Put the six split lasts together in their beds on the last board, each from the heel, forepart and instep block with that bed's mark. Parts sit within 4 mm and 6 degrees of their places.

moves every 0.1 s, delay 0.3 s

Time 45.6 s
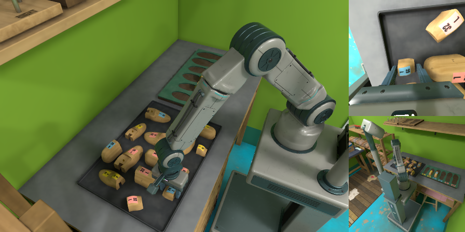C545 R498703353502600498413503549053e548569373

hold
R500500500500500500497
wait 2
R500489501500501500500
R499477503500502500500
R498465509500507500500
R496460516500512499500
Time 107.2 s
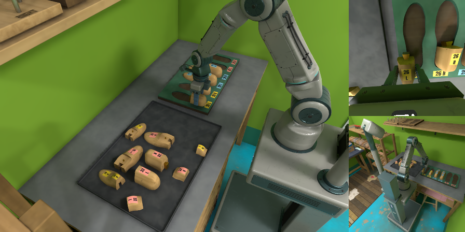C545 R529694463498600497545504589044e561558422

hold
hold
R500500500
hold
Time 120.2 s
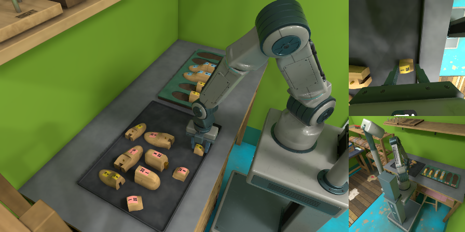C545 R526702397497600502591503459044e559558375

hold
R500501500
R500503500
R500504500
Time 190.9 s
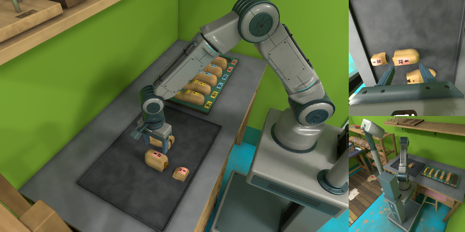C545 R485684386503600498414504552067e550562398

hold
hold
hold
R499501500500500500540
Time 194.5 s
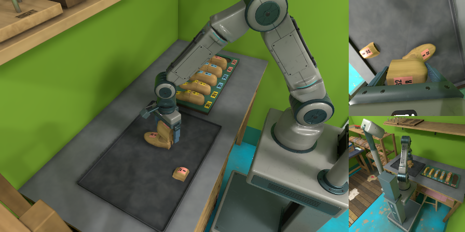C545 R496684407501600497440503580098e558557405

R524498552500524500500
R524498551500524499500
R524497551500524499500e506499512
R524496551501524500500
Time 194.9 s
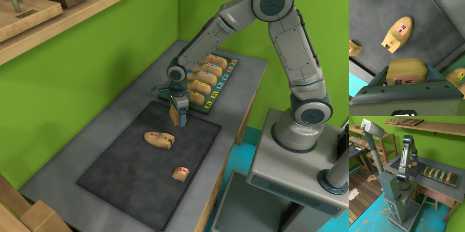C545 R506683428499600496472503596098e564553411

R524496550501525500500
R525496549500525500500
R525497549500524500500
R526497549500524500500
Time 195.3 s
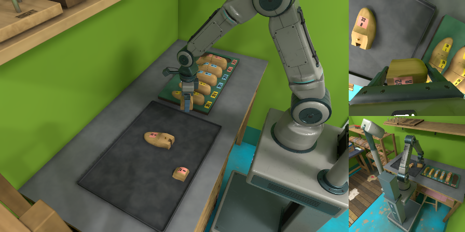C545 R516682449498600497507503600098e567553417

R526498550500524500500
R525498551500524499500
R526498550500524499500
R526497549501524500500
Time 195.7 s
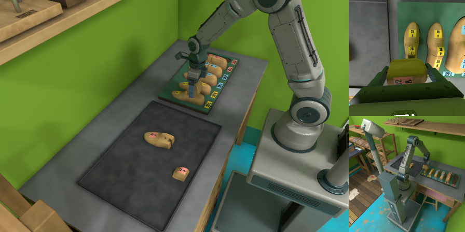C545 R527681469497600497542504591098e569553424

R526497549501525500500
R524498549500525500500
R523498548500524500500
R524498548501524500500
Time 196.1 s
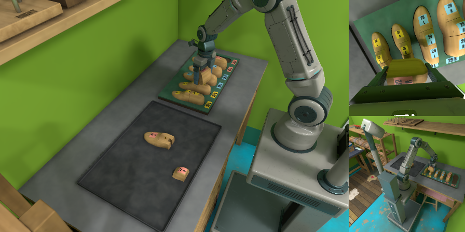C545 R537680490497600498570503571098e570557433

R524497549501524500500
R524498550500524500500
R526499550500524500500
R526499549501524500500
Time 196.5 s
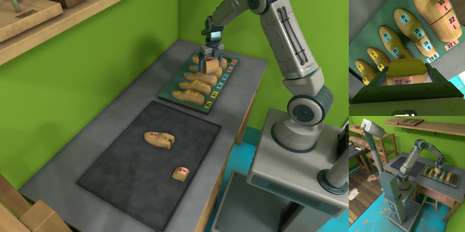C545 R547679510497600500591503541098e570562443

R525497549501525500500
R524497550500525500500
R523500550500524500500
R523504550501523500500
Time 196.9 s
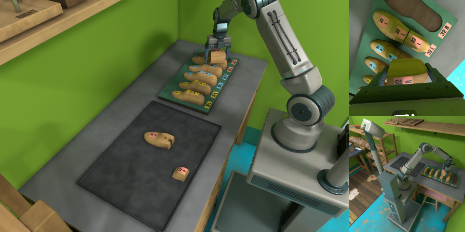C545 R557679531497600501600503507098e570571455

R522512545501522500500
R520520539501519500500
R513529525500512500500
R506532512500506501500
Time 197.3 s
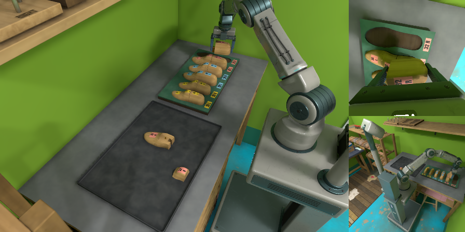C545 R567679552498600502596503472098e574585469

R501527503
R500518501501500500500
R499511500e495506500
R499506499
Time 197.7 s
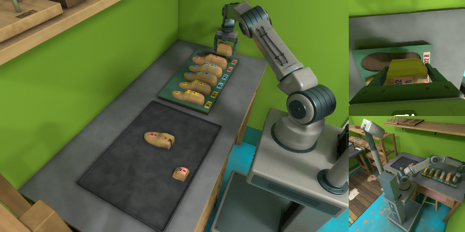C545 R573690563498600502589503454098e579601480

hold
R501500500
hold
hold
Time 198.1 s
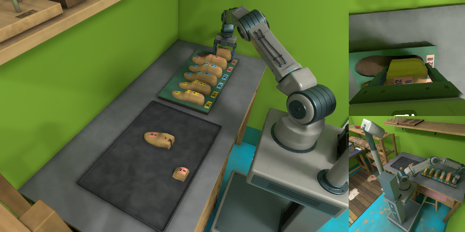C545 R573696564498600502589503454098e577604480

hold
R500500500
R501502501
R501502502
R501502502
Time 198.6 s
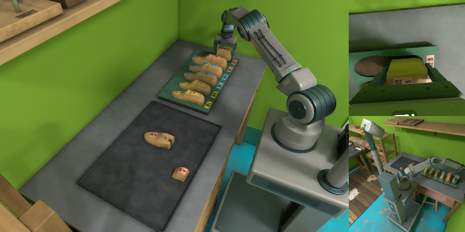C545 R573696564498600502589503454098e578604480

R500503502
R500504501
R500505500
R500505500
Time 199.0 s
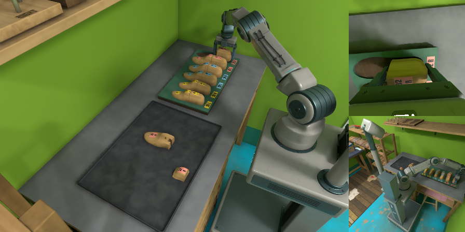C545 R573697564498600502589503454098e578605481

R500505500
R499505500
hold
R500499500
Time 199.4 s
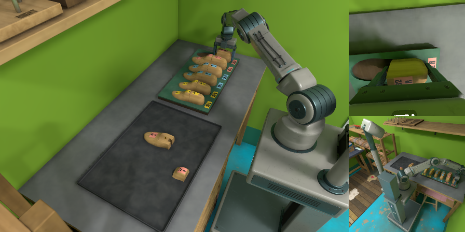C545 R573699565498600503589503454098e578607481

hold
hold
hold
hold
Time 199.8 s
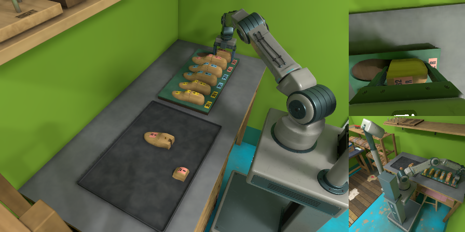C545 R573700565498600502589503454098e578607482

hold
R500500499500500500511
hold
hold
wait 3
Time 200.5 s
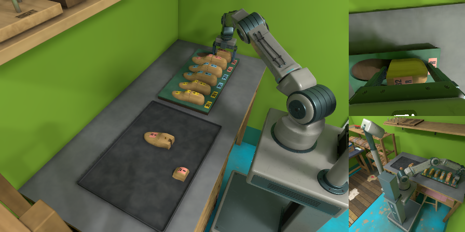C545 R573700565498600502589503454109e578607482

R499490499
R498479496
R496466488
R493460478
R487463463
R482472450
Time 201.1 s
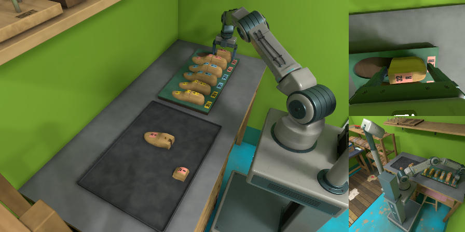C545 R573696564498600502589503454109e578604480

R479482442
R479490439499501500500
R479498438
R478503437
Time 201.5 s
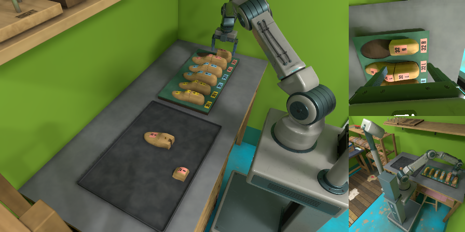C545 R568681550497600503589504454109e572585468

R478506438e487476458
R479506440e489480460
R479505440e493481461
R479504439e497481462
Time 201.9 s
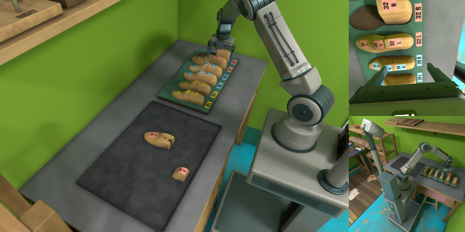C545 R559680524497600503588504453109e567569450

R480505439500501499500e499483463
R481505441e500485465
R481505441e501487466
R481505440e501489466
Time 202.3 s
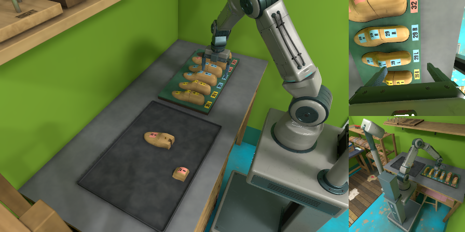C545 R550682499497600502588504453109e564560433

R480505439499500500500e502490466
R479503438e503491466
R480503438e503492466
R480504438
